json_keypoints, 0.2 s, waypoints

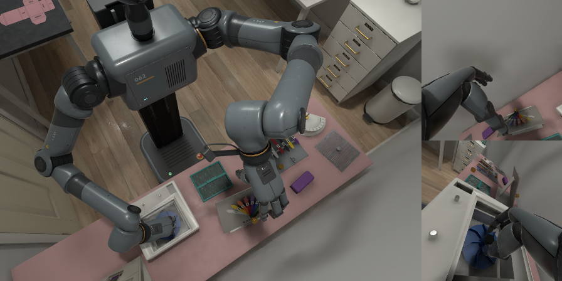R 490 -241 57, -1 1 -100, 31 95 1, 17, tips 16 23 124, 26 69 125, 6 44 75, -13 40 67. L 591 12 462, 0 0 -100, -100 0 0, 96, tips 17 13 122, 29 -106 123, 6 -107 125, -18 -107 121. Base. Camera 612 -144 1043, -31 23 -92, 54 84 3
{"right": {"points": [491.2, -242.7, 177.3, 484.5, -258.4, 57.2, 496.0, -223.5, 57.6], "thumb": [16.5, 23.1, 123.9], "index": [25.5, 69.1, 124.6], "middle": [5.6, 43.6, 74.9], "ring": [-13.1, 40.1, 66.7]}, "left": {"points": [590.5, 11.8, 581.6, 532.5, 11.8, 461.6, 648.5, 11.9, 461.7], "thumb": [16.8, 12.6, 122.0], "index": [29.1, -106.0, 123.5], "middle": [5.6, -106.9, 124.6], "ring": [-18.0, -107.0, 121.0]}, "base": [0.0, 0.0, 0.000]}

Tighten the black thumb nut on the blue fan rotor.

{"right": {"points": [492.1, -241.8, 178.1, 489.4, -259.4, 58.0, 491.1, -222.0, 58.3], "thumb": [16.6, 22.8, 123.9], "index": [25.5, 69.1, 124.5], "middle": [5.6, 43.6, 75.0], "ring": [-13.2, 40.1, 66.2]}, "left": {"points": [590.6, 11.9, 581.6, 532.5, 11.9, 461.6, 648.5, 11.9, 461.6]}}
